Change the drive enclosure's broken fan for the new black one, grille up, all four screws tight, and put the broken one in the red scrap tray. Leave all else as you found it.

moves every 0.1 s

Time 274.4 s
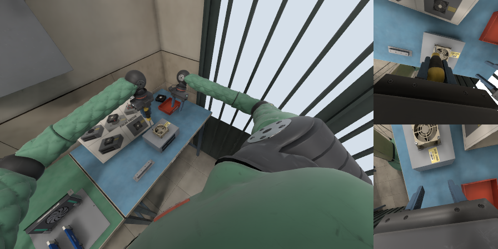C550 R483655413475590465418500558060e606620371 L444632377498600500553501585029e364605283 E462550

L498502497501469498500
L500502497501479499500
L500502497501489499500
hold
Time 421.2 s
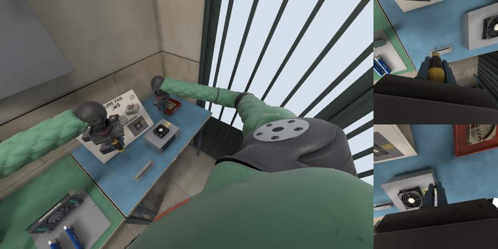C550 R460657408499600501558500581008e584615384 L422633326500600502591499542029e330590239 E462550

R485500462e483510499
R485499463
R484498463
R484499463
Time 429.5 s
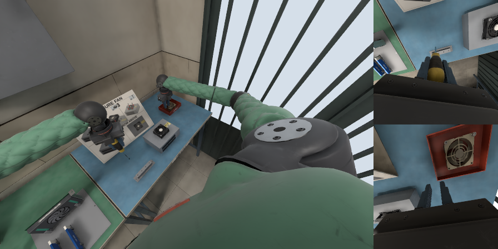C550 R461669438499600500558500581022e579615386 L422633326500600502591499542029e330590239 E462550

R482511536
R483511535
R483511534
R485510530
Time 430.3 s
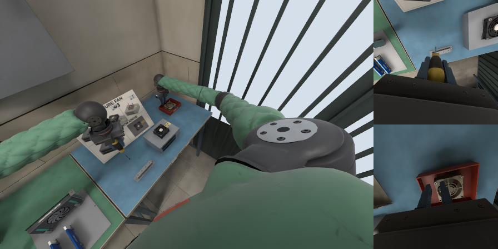C550 R452681458499600501558500581022e559617388 L422633325500600502591499542029e331590239 E462550

hold
hold
R499498499
hold
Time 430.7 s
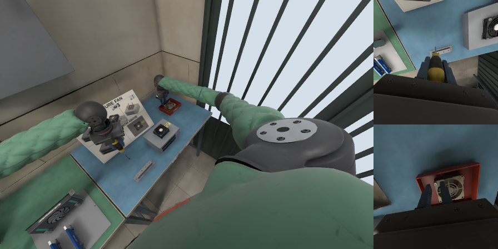C550 R452682458499600501558500581022e559618388 L422633325500600502591499542029e331590239 E462550

hold
hold
R500500498
R500502498
R500503498
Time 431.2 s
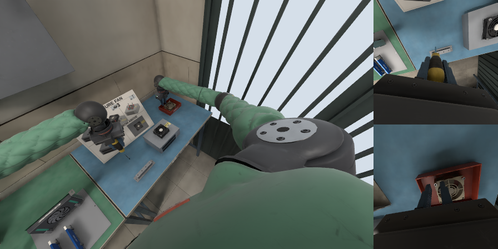C550 R452683458499600501558500581022e559618388 L422633325500600502591499542029e331590239 E462550

R500504498
R500505498
R500504498
R499502498
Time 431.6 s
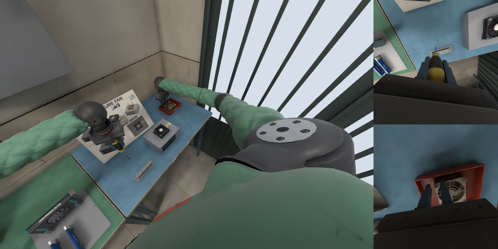C550 R452685457499600501558500581022e558619387 L422633325500600502591499542029e331590239 E462550

hold
R500499498
R500499498500500500494
hold
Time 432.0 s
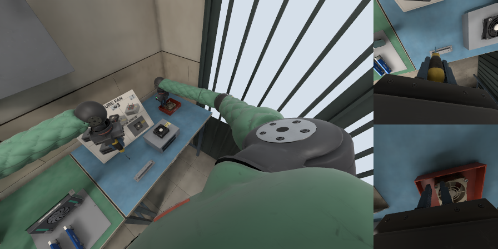C550 R452686457499600501558500581022e558619387 L422633325500600502591499542029e331590239 E462550

R500498499500500500494
R501498499500500500494
hold
R500498498
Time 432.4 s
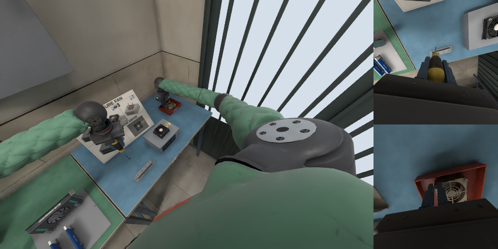C550 R452686457499600501558500581009e558619387 L422633325500600502591499542029e331590239 E462550

R500497498500500500497
hold
R500498499
hold
R500498499500500500497
hold
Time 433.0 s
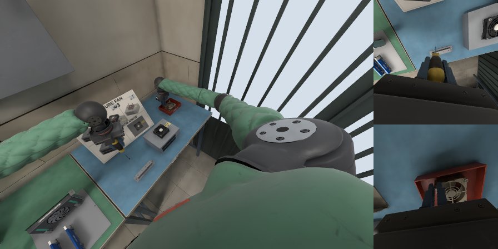C550 R452686457499600501558500581008e558619387 L422633325500600502591499542029e331590239 E462550

hold
R500497498
R500496498
R500494499
R500493499
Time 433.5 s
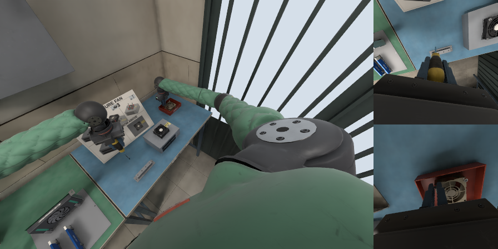C550 R452685457499600501558500581008e558619387 L422633325500600502591499542029e331590239 E462550

R500491499
R500490498
R500488498
R500488499e491495503
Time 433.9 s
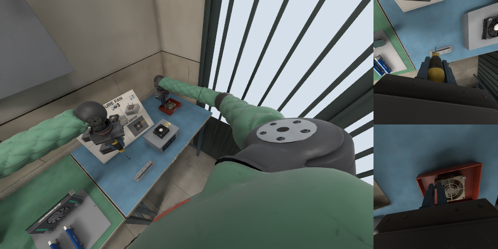C550 R452682457499600501558500581008e559618388 L422633325500600502591499542029e331590239 E462550

R500488499
R500489499
R500490498
R500489498
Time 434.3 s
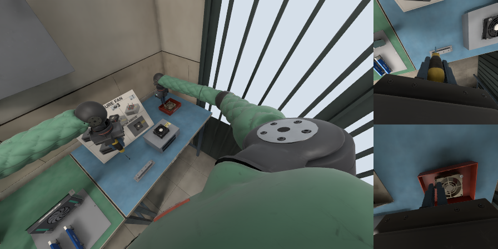C550 R452678457499600501558500581008e559616389 L422633325500600502591499542029e331590239 E462550

R500490498
R500491498
hold
R500496499
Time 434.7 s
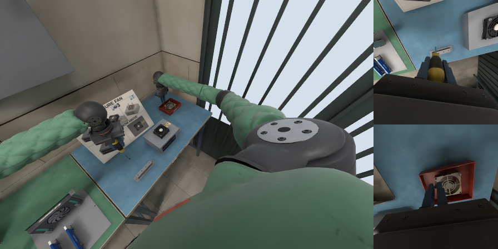C550 R452675457499600501558500581008e560615389 L422633325500600502591499542029e331590239 E462550

hold
hold
R501497496
R502495492
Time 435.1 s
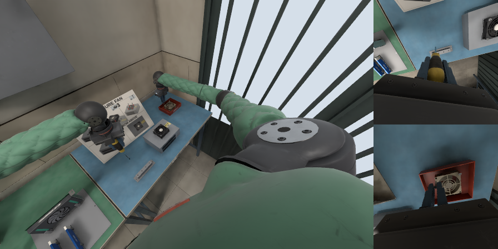C550 R452675457499600501558500581008e560615389 L422633325500600502591499542029e331590239 E462550

R504492486
R506489480
R509486473
R511483469
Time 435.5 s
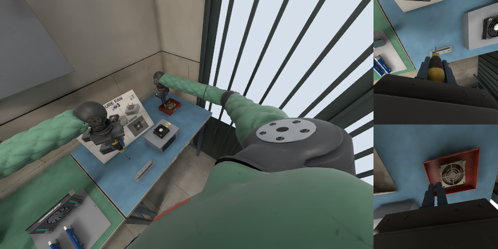C550 R455670448499600501558500581008e567615388 L422633325500600502591499542029e331590239 E462550

R511483467
R511483466e515498498
R510483466
R511483466
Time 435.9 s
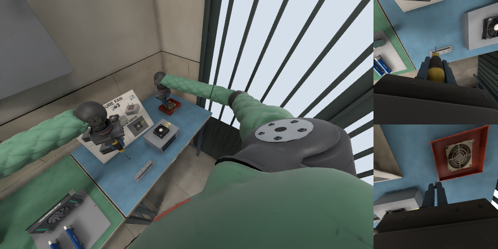C550 R459663434499600501558500581008e577614387 L422633326500600502591499542029e330590239 E462550

R511483465
R510483466
R506486465
R502490464
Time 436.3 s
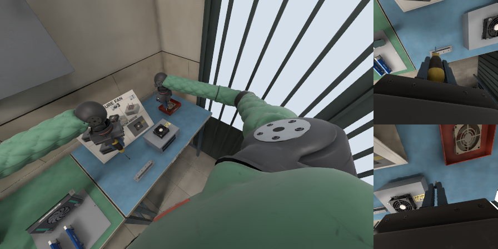C550 R463658420499600501558500581008e585613385 L422633326500600502591499542029e330590239 E462550

R496494463
R492497462
R490499462
R489499462
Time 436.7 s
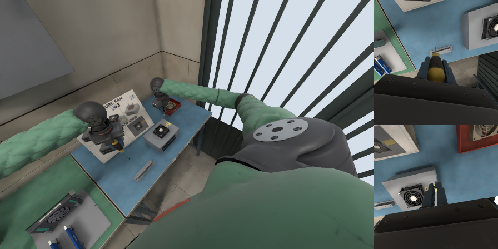C550 R460657404499600501558500581008e585616384 L422633326500600502591499542029e330590239 E462550

R489499463
R490501466e488508499
R493503473
R495505480
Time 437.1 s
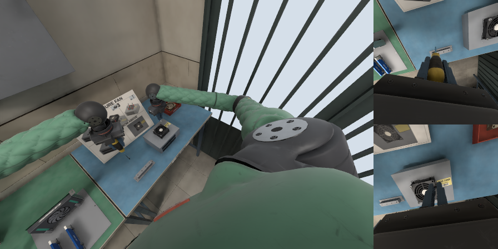C550 R456659392499600501558500581008e582619383 L422633326500600502591499542029e330590239 E462550

R497507488
R499506495
R500503498
R500500499
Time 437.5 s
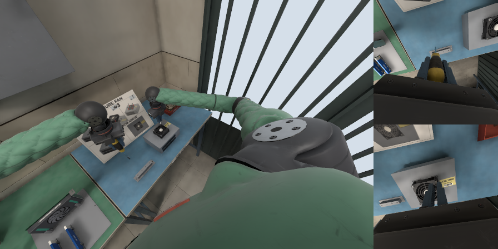C550 R456661390499600500558500581008e582621382 L422633326500600502591499542029e330590239 E462550

hold
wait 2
R499499498500500501500
R499499498499500501500
hold
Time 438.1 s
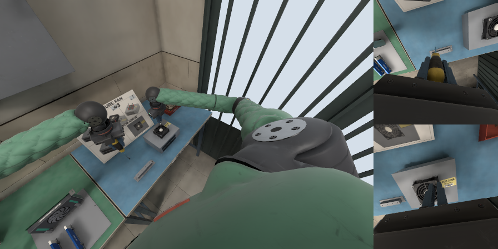C550 R456661390498600500558501581008e582621382 L422633326500600502591499542029e330590239 E462550

R500498499
hold
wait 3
R501499499
hold
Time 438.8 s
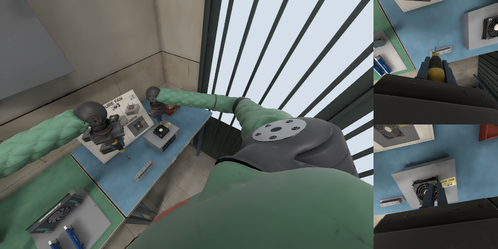C550 R456662390498600499558501581008e582621382 L422633326500600502591499542029e330590239 E462550

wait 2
R500499498
hold
R500499498
hold
R500500498
R500501499
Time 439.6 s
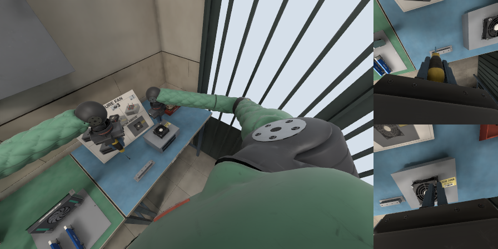C550 R456662390498600499558501581008e582621382 L422633326500600502591499542029e330590239 E462550

R500501499
R500501498
R500502498
R500503499
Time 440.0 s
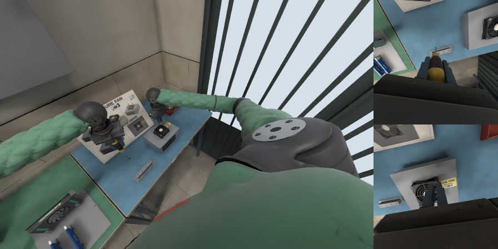C550 R456664390498600499558501581008e582622381 L422633326500600502591499542029e330590239 E462550

R500503499
R500503498
R500503498
R500503499
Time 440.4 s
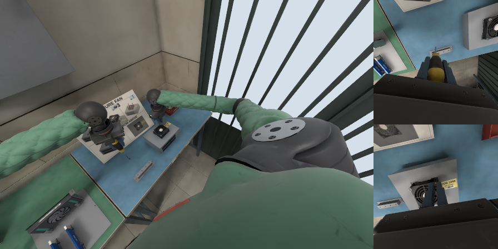C550 R456666390498600499558501581008e582622381 L422633326500600502591499542029e330590239 E462550

R500503499
R500503498
R500503498
R500503499
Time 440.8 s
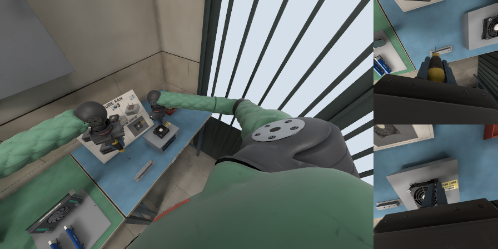C550 R456668390498600499558501581008e582623381 L422633326500600502591499542029e330590239 E462550

R500503499
R500502499
R500498498
hold
hold
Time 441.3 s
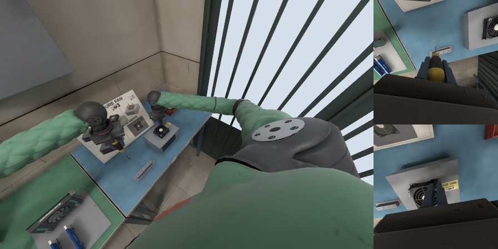C550 R456668390498600499558501581008e582623381 L422633326500600502591499542029e330590239 E462550

hold
R500498499
hold
R500498499500500500514
hold
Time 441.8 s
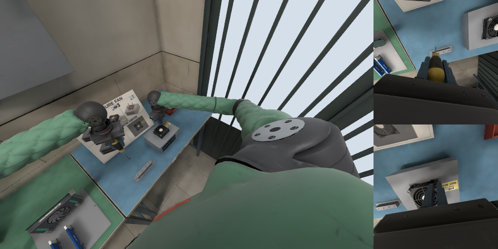C550 R456668390498600499558502581008e582623380 L422633326500600502591499542029e330590239 E462550

hold
hold
hold
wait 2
R499499497500500500494
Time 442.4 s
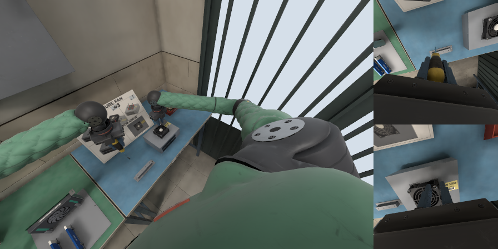C550 R456668390498600499558502581022e582623380 L422633326500600502591499542029e330590239 E462550

hold
R500498498500500500494
R500498499501500500494
hold
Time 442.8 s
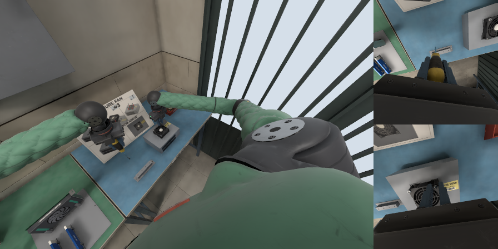C550 R456668390498600500558501581016e582623380 L422633326500600502591499542029e330590239 E462550

R500498499500500500500
R500498499
hold
hold
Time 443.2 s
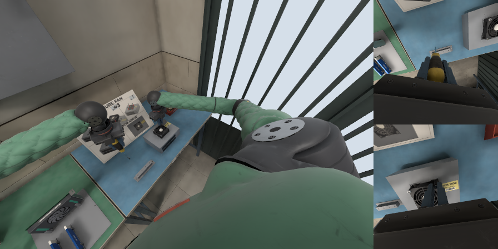C550 R456668390498600499558502581010e582623380 L422633326500600502591499542029e330590239 E462550

R500498498500500500497
hold
hold
hold
R500498499500500500497
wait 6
R500499499
R500500499
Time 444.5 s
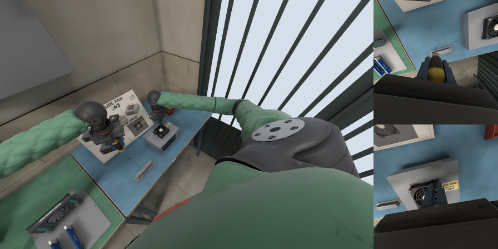C550 R456668390498600499558502581008e582623380 L422633326500600502591499542029e330590239 E462550

R500500498
R500498498
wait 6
R500499499
R500500499
hold
R500501499
hold
R500500498
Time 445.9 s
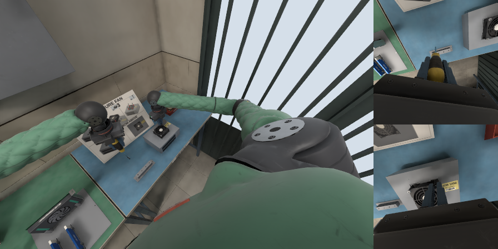C550 R456668390498600499558502581008e582623381 L422633326500600502591499542029e330590240 E462550

R500500499
hold
hold
hold
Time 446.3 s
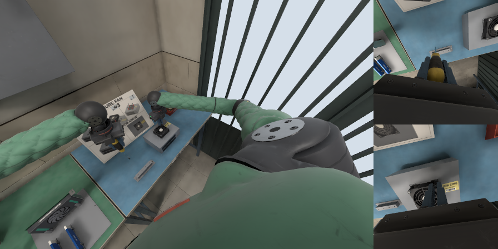C550 R456669390498600499558502581008e582623380 L422633326500600502591499542029e331590239 E462550

R500499498
hold
R500500498
hold
R500501498
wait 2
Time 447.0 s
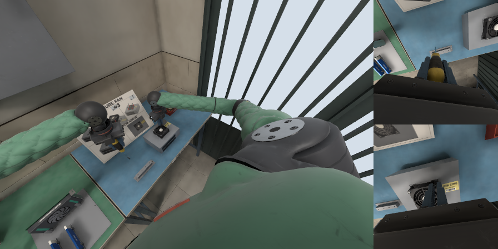C550 R456669390498600499558502581008e582624380 L422633326500600502591499542029e330590239 E462550

hold
R500500499
hold
R500500498
hold
R500500499
R501500499
R501500498
R501500497
R500500497
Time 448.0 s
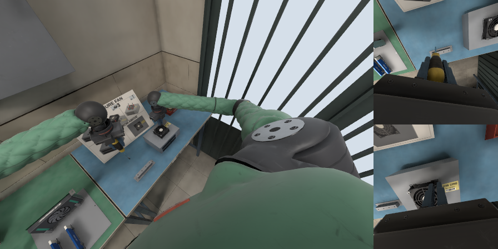C550 R456669390498600499558502581008e583623380 L422633326500600502591499542029e331590239 E462550

hold
R499500497
hold
R498500498
hold
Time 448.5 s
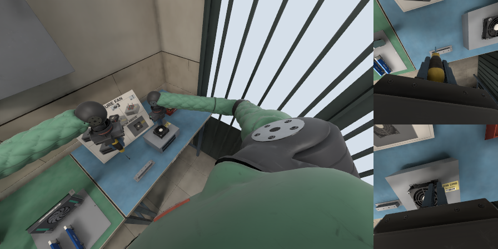C550 R455669390498600499558502581008e582624380 L422633326500600502591499542029e330590239 E462550

R499500499
R498500500
hold
R499500500
R500500500
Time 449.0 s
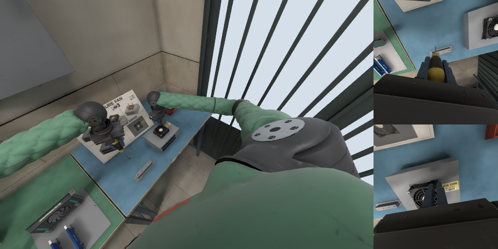C550 R455669390499600499558502581008e581624381 L421633326500600502591499542029e330590240 E462550

R501500499
R502500498
hold
R502499497
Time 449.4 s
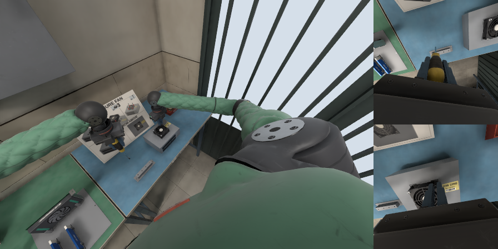C550 R456669390498600499558502581008e583623380 L422633326500600502591499542029e331590239 E462550

hold
R500498498
hold
hold
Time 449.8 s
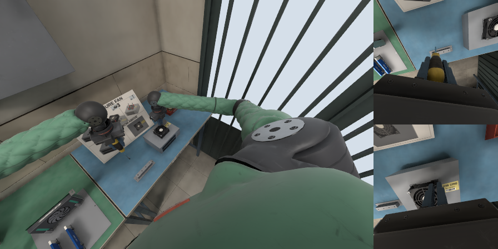C550 R456669390498600499558502581008e583623380 L422633326500600502591499542029e331590239 E462550

hold
hold
R501498498500500500514
hold
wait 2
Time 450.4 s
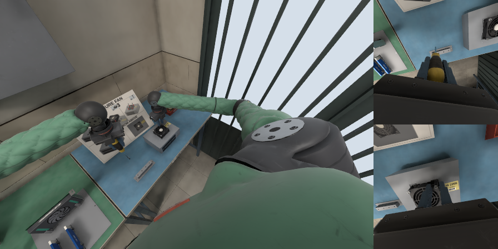C550 R456669390498600499558502581022e583623380 L422633326500600502591499542029e331590239 E462550

hold
R499496499
R499493499
R501488501
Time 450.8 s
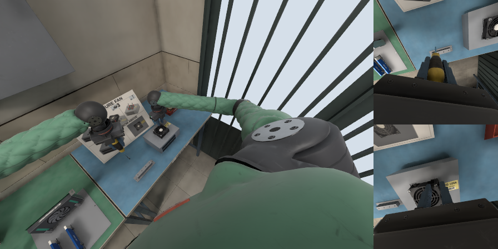C550 R456668390498600499558502581022e582623380 L422633326500600502591499542029e330590239 E462550

R503484503
R505486513
R509493526
R512499535
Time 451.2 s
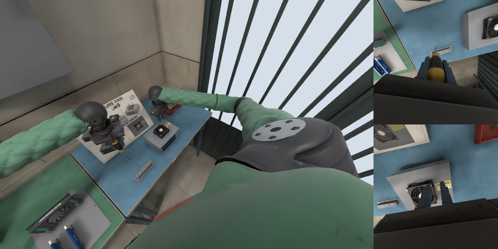C550 R458663396498600499558502581022e584620382 L422633326500600502591499542029e331590239 E462550

R513501538501500499500
R514501540
R514500539
R513501539
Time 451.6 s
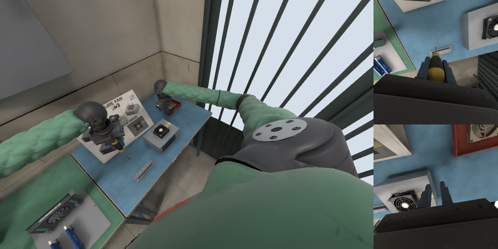C550 R464664413499600500558501581022e587616383 L422633326500600502591499542029e330590239 E462550

R512501540501500500500
R507504540
R500506539
R495508539
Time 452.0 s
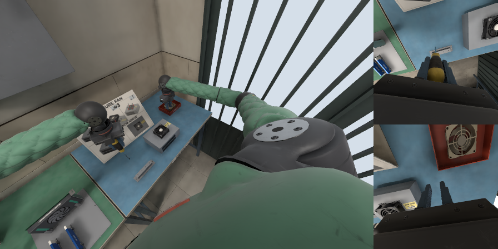C550 R467667431499600500558501581022e585614385 L422633326500600502591499542029e330590239 E462550

R494508539
R495509540
R495508541
R495508540e466498509
